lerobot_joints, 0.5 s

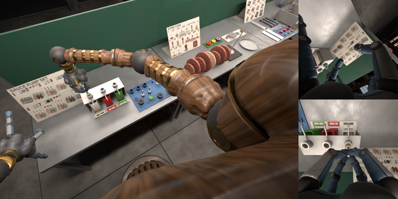R joints 3 68 -78 64 64 -90 11, 755 111 1062, 0 0 -100, 68 73 0, 4, tips 0 -11 179, 12 0 179, 0 13 179, -12 0 179. L joints 100 77 -125 133 9 -46 -23, 570 440 1082, 75 2 -66, -3 100 0, 57, tips 0 39 179, 146 0 158, 0 -38 179, -145 0 158. Torso joints 544. Base. Camera 97 -28 1773, 45 -25 -86, -48 -88 0
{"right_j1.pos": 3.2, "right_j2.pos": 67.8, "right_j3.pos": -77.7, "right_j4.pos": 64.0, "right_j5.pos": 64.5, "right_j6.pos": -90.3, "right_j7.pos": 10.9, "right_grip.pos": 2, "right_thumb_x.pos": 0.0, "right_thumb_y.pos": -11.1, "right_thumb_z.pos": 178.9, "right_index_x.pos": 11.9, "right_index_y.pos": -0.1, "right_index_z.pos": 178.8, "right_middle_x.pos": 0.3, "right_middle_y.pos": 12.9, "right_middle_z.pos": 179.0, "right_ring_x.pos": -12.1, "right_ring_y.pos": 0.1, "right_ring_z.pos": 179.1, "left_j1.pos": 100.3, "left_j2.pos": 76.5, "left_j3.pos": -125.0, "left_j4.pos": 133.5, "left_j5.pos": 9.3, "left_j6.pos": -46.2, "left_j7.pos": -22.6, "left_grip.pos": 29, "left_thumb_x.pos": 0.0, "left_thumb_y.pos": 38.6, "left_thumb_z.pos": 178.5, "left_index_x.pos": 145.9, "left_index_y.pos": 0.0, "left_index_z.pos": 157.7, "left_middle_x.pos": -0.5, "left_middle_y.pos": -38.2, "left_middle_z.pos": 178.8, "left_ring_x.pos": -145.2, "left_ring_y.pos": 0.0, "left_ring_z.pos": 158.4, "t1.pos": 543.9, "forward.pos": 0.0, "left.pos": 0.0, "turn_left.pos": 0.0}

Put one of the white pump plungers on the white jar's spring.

{"right_j1.pos": 2.7, "right_j2.pos": 66.1, "right_j3.pos": -78.1, "right_j4.pos": 62.1, "right_j5.pos": 63.2, "right_j6.pos": -88.4, "right_j7.pos": 9.9, "right_grip.pos": 3, "right_thumb_x.pos": 0.0, "right_thumb_y.pos": -12.7, "right_thumb_z.pos": 178.6, "right_index_x.pos": 13.8, "right_index_y.pos": 0.0, "right_index_z.pos": 178.7, "right_middle_x.pos": 0.3, "right_middle_y.pos": 13.8, "right_middle_z.pos": 178.9, "right_ring_x.pos": -14.0, "right_ring_y.pos": 0.2, "right_ring_z.pos": 179.0, "left_j1.pos": 100.3, "left_j2.pos": 76.5, "left_j3.pos": -125.0, "left_j4.pos": 133.5, "left_j5.pos": 9.3, "left_j6.pos": -46.3, "left_j7.pos": -22.6, "left_grip.pos": 30, "left_thumb_x.pos": 0.0, "left_thumb_y.pos": 38.8, "left_thumb_z.pos": 178.6, "left_index_x.pos": 145.9, "left_index_y.pos": 0.0, "left_index_z.pos": 157.9, "left_middle_x.pos": -0.4, "left_middle_y.pos": -38.6, "left_middle_z.pos": 178.9, "left_ring_x.pos": -146.5, "left_ring_y.pos": 0.0, "left_ring_z.pos": 157.9, "t1.pos": 544.0, "forward.pos": 0.0, "left.pos": 0.1, "turn_left.pos": 0.0}
